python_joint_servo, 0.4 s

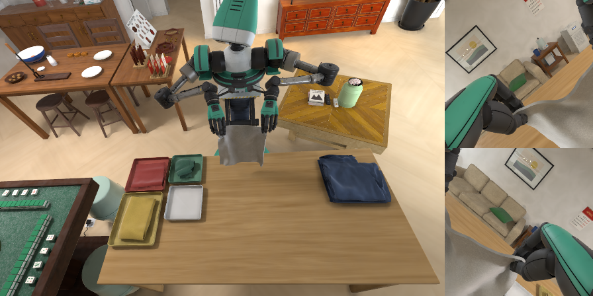R joints 67 48 -52 129 33 -78 55, 515 -90 348, 43 10 -90, 88 19 44, 0, tips 15 37 125, 20 51 126, 4 49 127, -12 47 122, -28 49 110. L joints 88 57 -74 130 38 -69 66, 514 102 348, 43 -9 -90, -88 19 -44, 0, tips 14 -37 125, 18 -53 126, 4 -50 126, -12 -47 122, -28 -49 109. Torso joints 289. Base. Camera 1199 -14 1108, -61 -8 -79, -1 100 -9
right.servo_j([1.171, 0.844, -0.912, 2.246, 0.571, -1.355, 0.964])
right.gripper.move(0.000)
right.move_thumb(0.015, 0.037, 0.125)
right.move_index(0.020, 0.051, 0.126)
right.move_middle(0.004, 0.049, 0.127)
right.move_ring(-0.012, 0.047, 0.122)
right.move_little(-0.028, 0.049, 0.110)
left.servo_j([1.532, 1.000, -1.286, 2.263, 0.664, -1.209, 1.149])
left.gripper.move(0.000)
left.move_thumb(0.014, -0.037, 0.125)
left.move_index(0.018, -0.053, 0.126)
left.move_middle(0.004, -0.050, 0.126)
left.move_ring(-0.012, -0.047, 0.122)
left.move_little(-0.028, -0.049, 0.109)
torso.move(0.289)
base.move(0.000, 0.000, 0.000)

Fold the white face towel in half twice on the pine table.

right.servo_j([1.172, 0.853, -0.906, 2.275, 0.571, -1.372, 0.975])
right.move_thumb(0.017, 0.062, 0.115)
right.move_index(0.020, 0.039, 0.121)
right.move_middle(0.005, 0.041, 0.123)
right.move_ring(-0.012, 0.047, 0.121)
right.move_little(-0.028, 0.050, 0.110)
left.servo_j([1.536, 1.012, -1.280, 2.292, 0.665, -1.224, 1.159])
left.move_thumb(0.018, -0.061, 0.116)
left.move_index(0.019, -0.037, 0.120)
left.move_middle(0.005, -0.044, 0.122)
left.move_little(-0.027, -0.049, 0.109)
base.move(-0.019, 0.000, 0.002)
